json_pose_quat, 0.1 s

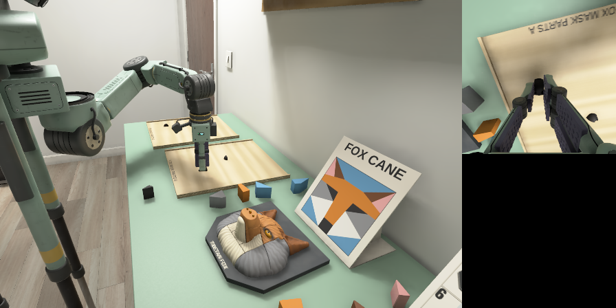R 545 -129 910, 1 0 -100, 45 89 0, 14. Base. Camera 216 -781 1311, 50 74 -45, 83 -55 2
{"arm": {"position": [0.545, -0.129, 0.910], "rotation": [0.003, 0.231, 0.973, 0.001], "gripper": 0.014}, "base": [0.000, 0.000, 0.000]}

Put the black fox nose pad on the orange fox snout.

{"arm": {"position": [0.541, -0.159, 0.939], "rotation": [0.001, 0.355, 0.935, 0.002], "gripper": 0.008}}
